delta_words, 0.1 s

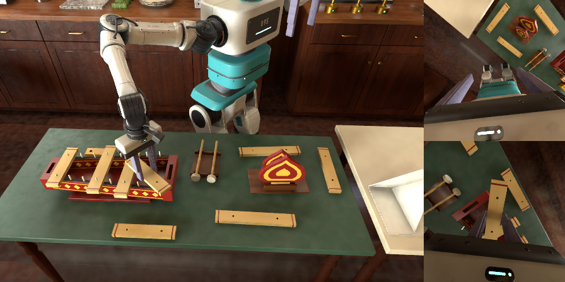R -206 702 618, 0 100 0, -71 0 -71, 41. L 312 391 1016, 0 100 0, -70 0 -72, 128. Base. Camera 871, 0 68 74, 100 0 0

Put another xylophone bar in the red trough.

R left 3 up 5 away 1 cw 1 close 10 L away 1 B500500500
